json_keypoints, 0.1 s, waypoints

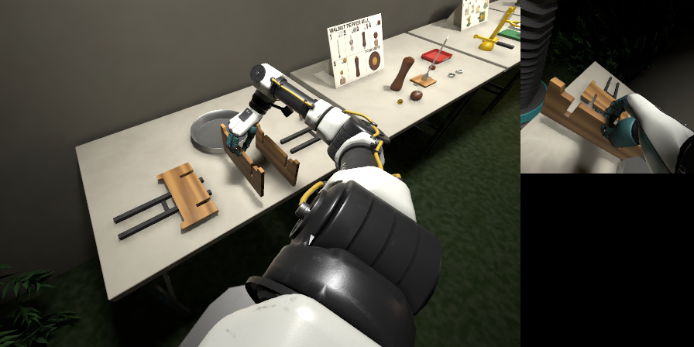R 396 -486 166, 3 10 -99, 37 92 10, 6, tips 15 46 122, 23 66 125, 6 67 124, -10 43 56, -22 42 51. Base. Head -55 50. Camera 35 -71 702, 37 -52 -77, -82 -57 0
{"arm": {"points": [391.9, -497.9, 285.2, 390.7, -497.7, 164.5, 400.3, -474.1, 167.2], "thumb": [15.4, 45.8, 122.2], "index": [23.3, 66.2, 124.8], "middle": [6.3, 66.6, 123.8], "ring": [-10.3, 43.0, 55.9], "little": [-22.0, 42.2, 50.7]}, "base": [0.0, 0.0, 0.000], "head": [-0.961, 0.874]}

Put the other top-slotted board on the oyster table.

{"arm": {"points": [395.8, -497.0, 277.3, 394.6, -494.9, 156.9, 402.2, -476.5, 158.8], "thumb": [20.4, 76.1, 103.3], "index": [21.3, 46.4, 118.0], "middle": [5.5, 49.9, 117.1], "ring": [-10.7, 42.5, 55.7], "little": [-21.6, 42.2, 50.5]}, "base": [-0.2, -0.6, -0.001], "head": [-0.953, 0.874]}
